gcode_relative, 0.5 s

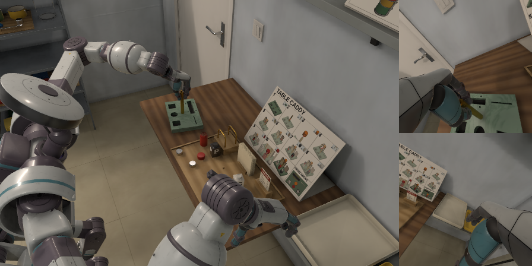R 675 -497 338, 0 0 -100, 100 0 0, 119, tips 21 -13 152, 30 130 154, 6 130 155. L 682 429 139, -1 1 -100, -86 -52 0, 6, tips 22 -44 153, 35 -70 155, 9 -70 154. Camera 386 -908 1122, 21 71 -67, 96 -28 0

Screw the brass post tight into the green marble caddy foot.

T1 G91 G1 X0.1 Y0.2 Z0.0
T2 G91 G1 X0.2 Y1.2 Z0.2 A-0.2 B-0.1 C-44.8 S0.0
